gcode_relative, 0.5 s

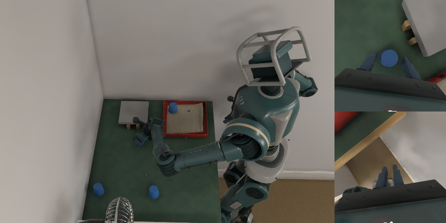R 231 -252 773, 50 0 -87, 0 -100 0, 16. L 579 118 849, 49 -10 -87, -20 -98 0, 69. Base. Camera -50 1151 2421, 28 -60 -75, -90 -43 1

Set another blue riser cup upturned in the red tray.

T2 G91 G1 X0.0 Y0.0 Z0.0 A0.0 B0.0 C0.0 S62.9
